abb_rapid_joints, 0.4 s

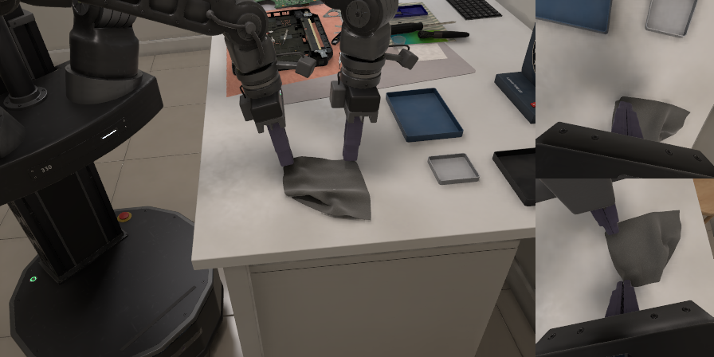R joints -36 63 11 72 -34 53 19, 508 222 782, 16 11 -98, 68 -73 3, 2. L joints 4 43 -9 74 -11 63 37, 595 301 782, -4 -8 -100, 68 -73 3, 0. Torso joints 451. Camera 965 -271 1303, -55 53 -65, 74 67 -8
T_ROB_R: MoveAbsJ [-36.2,62.7,11.5,72.0,-33.9,53.0,19.2], vmax, fine, tool0;
T_ROB_R: g_MoveTo 1.8;
T_ROB_L: MoveAbsJ [4.5,43.1,-9.3,73.6,-10.6,63.0,36.9], vmax, fine, tool0;
T_ROB_L: g_MoveTo 0.0;
Set_torso [450.5];

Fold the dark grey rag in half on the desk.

T_ROB_R: MoveAbsJ [-36.9,60.0,9.6,79.1,-36.3,44.6,23.0], vmax, fine, tool0;
T_ROB_R: g_MoveTo 5.0;
T_ROB_L: MoveAbsJ [3.9,40.4,-10.3,79.1,-12.0,57.5,37.5], vmax, fine, tool0;
T_ROB_L: g_MoveTo 28.0;
